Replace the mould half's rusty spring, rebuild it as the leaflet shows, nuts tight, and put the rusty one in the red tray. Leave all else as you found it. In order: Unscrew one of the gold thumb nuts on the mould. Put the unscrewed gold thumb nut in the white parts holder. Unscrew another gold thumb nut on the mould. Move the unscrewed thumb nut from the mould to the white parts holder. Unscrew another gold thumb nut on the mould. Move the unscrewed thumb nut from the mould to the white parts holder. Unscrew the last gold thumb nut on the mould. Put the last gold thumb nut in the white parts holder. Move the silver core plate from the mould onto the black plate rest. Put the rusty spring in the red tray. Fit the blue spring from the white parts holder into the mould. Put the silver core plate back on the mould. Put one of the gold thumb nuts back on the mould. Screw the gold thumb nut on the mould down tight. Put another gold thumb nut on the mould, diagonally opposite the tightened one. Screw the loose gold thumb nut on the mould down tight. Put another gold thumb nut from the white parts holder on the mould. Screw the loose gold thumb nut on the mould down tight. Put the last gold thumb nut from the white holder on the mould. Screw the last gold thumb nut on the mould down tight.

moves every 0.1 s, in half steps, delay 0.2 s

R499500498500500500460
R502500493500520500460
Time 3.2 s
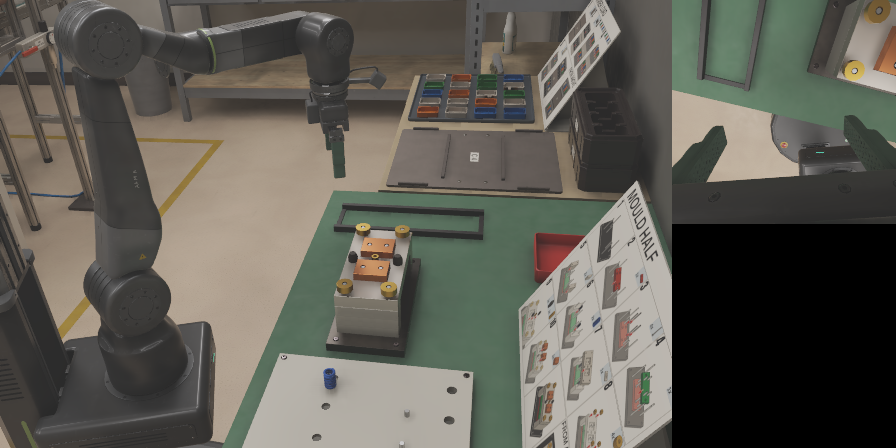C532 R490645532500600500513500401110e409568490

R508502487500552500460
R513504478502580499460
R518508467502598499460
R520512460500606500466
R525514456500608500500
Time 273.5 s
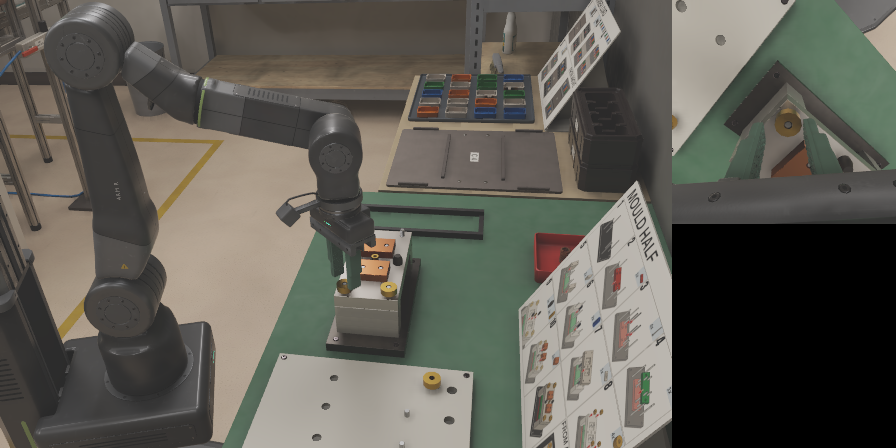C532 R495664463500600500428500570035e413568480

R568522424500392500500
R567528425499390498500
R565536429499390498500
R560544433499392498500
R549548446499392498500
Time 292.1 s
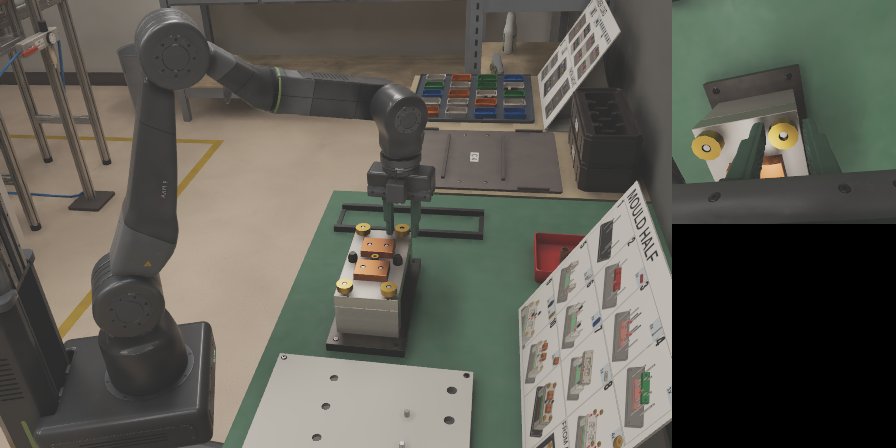C532 R519669505500600500598500480034e434574493

R497498500500382500500
R497498500500382500500
R497498500499390498466
R497500500500432500500
R499498498500476500500
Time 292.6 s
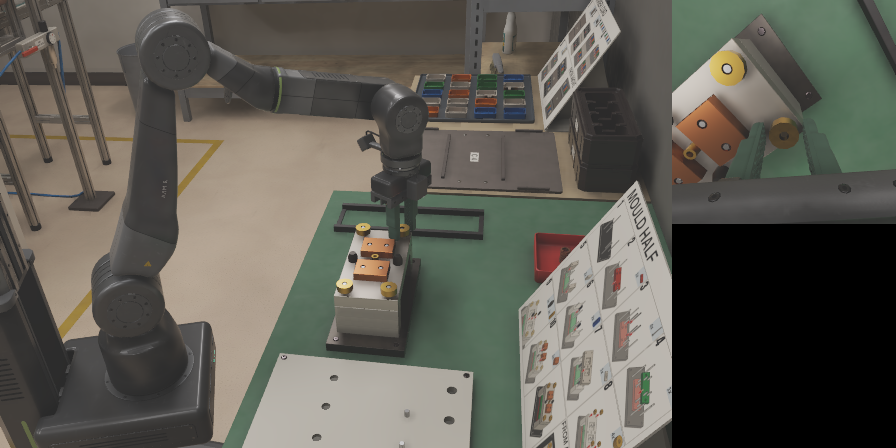C532 R519669505500600500561500579034e434574493

hold
hold
R497498500
R497498500502508499500
R497498500502550499500
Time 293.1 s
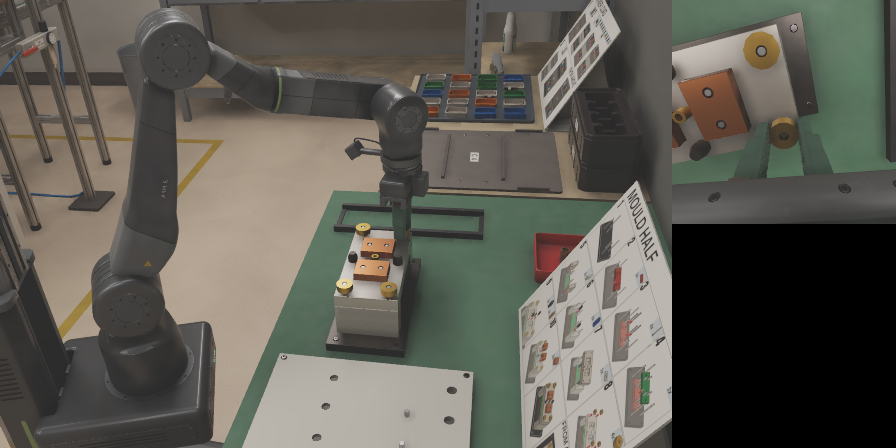C532 R519669505500600500534500594025e434574493

R497498500500594500500
R497498500500614500500
R497498500500618500500
R497498500500618500500
R497498500502618499500
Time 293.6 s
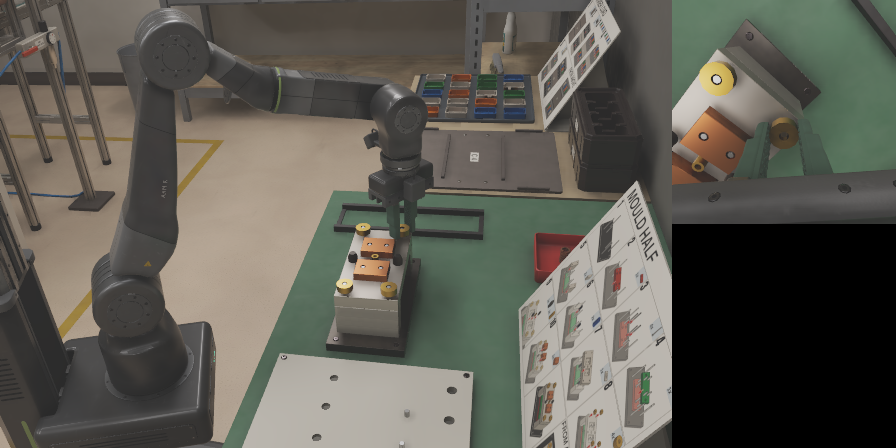C532 R519669505500600500587500550025e434574493

R499498498502618499500
R499498498500618500500
R499498498500618500500
R499498498502618499500
R499498498502618499500
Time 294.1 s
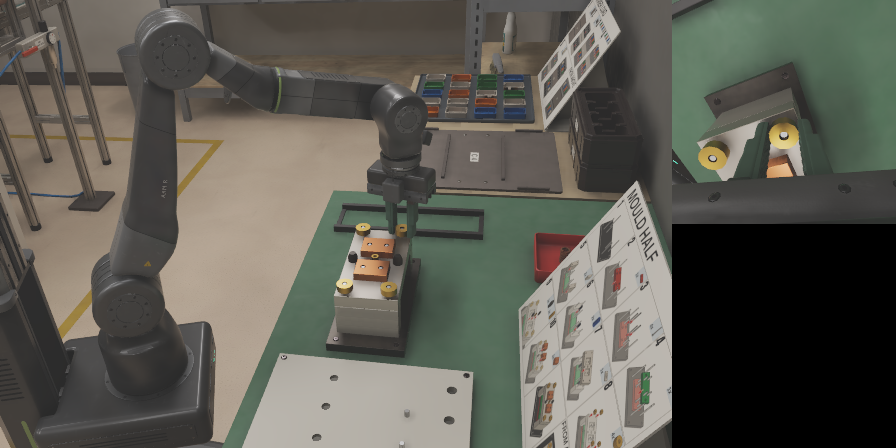C532 R518669505500600500583500444025e434574493

R499498498500618500500
R499498498500618500500
R499498498500618500500
R499498498500618500500
R499498498502618499500
